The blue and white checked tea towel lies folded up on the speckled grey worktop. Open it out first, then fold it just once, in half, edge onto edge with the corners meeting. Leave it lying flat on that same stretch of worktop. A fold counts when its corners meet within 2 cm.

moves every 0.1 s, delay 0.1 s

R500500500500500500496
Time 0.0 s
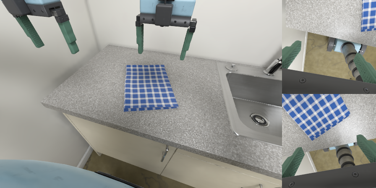C546 R516542329500600500595500470110e574500285 L443538328500600500595500470110e387487279

R504501498500501500500
R511503495500502500486
R522506489500505500500
R533508483500507500485
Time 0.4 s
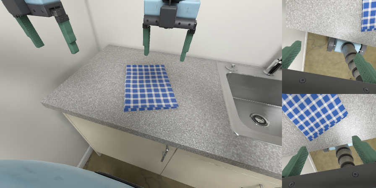C546 R519543328500600500595500468092e577500284 L443538328500600500595500470110e387487279

R542510479500509500500
R544511478500510500485
R545512478500510500500
R546512478499510500484e542504473
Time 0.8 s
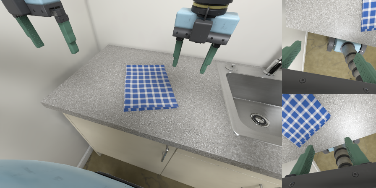C546 R537547319500600501589501455063e595502277 L443538328500600500595500470110e387487279

R545511478499509500500
R543510479500509500495
R535509483500508499500
R524507488499505499500
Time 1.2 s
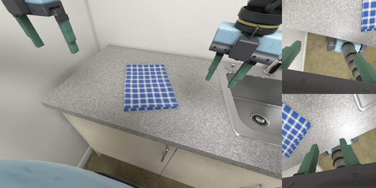C546 R556552310499600501582501443044e613505265 L443538328500600500595500470110e387487279

R512503493499502500500
R504501498
hold
hold
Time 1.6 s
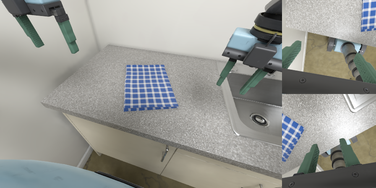C546 R561553307500600500580500440044e618507260 L443538328500600500595500470110e387487279

hold
L499500500500499500500
L496500500500498499500
L491501501500496498500
L487502502500493498500
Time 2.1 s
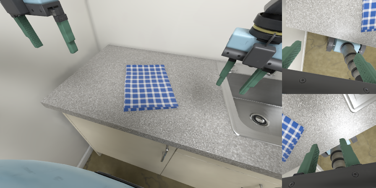C546 R561553307500600500580500440044e618507260 L442538328501600500596499472110e386488279

L484503502500491497500e488510491
L482505501500490496500e485513489
L480507500500489495500e483519489
L479510501499488494500e482524490
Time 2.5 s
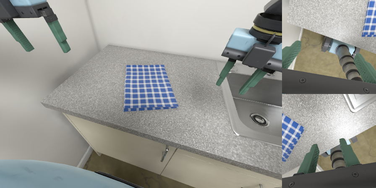C546 R561553307500600500580500440044e618507260 L435540329506600501599494486110e381493275

L480513501498487494500e483528493
L483517501498487493500e483531493
L487520501497488492500
L493522501495489492500
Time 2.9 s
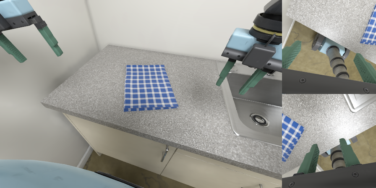C546 R561553307500600500580500440044e618507260 L427546329516599501599484503110e373505271

L499525502495490492500e492538505
L506526502494491492500e494544509
L513526503494494493500e499543517
L520525504494496494500e505539521
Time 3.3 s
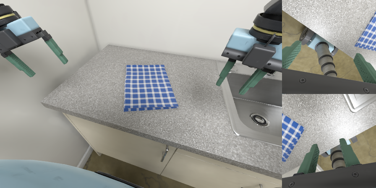C546 R561553307500600500580500440044e618507260 L428557330530595496594472521110e369522273

L528523505494498495500e509537526
L534520505494500497500e514533530
L538515505496502499500e519524533
L541512504497503501500e523517535
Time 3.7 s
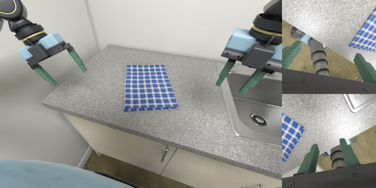C546 R561554307500600500580500440044e618507260 L439566332536593489591468525110e373539284

L543508503498504503500e526511536
L542505502499505504500e528505535
L540502500501505506500e531501534
L538500499502505507500e532496532
